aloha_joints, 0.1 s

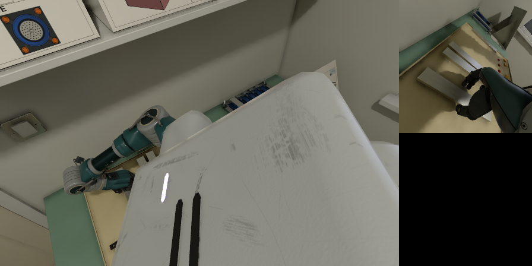R joints 66 49 -90 74 -106 105 -9, 477 -372 879, 0 0 -100, -81 -58 0, 45, tips 14 17 124, 24 77 125, 6 78 126, -10 40 66, -21 39 60. Torso joints 793. Base. Camera 107 1 1649, 8 -65 -76, -100 -4 -7
[1.151, 0.858, -1.569, 1.285, -1.857, 1.835, -0.153, 0.47, 0.014, 0.017, 0.124, 0.024, 0.077, 0.125, 0.006, 0.078, 0.126, -0.010, 0.040, 0.066, -0.021, 0.039, 0.060, 0.793, 0.000, 0.000, 0.000]

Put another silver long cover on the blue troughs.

[1.142, 0.849, -1.572, 1.267, -1.862, 1.821, -0.157, 0.47, 0.015, 0.017, 0.124, 0.024, 0.077, 0.125, 0.006, 0.078, 0.126, -0.010, 0.040, 0.066, -0.021, 0.039, 0.060, 0.793, 0.000, 0.000, 0.000]
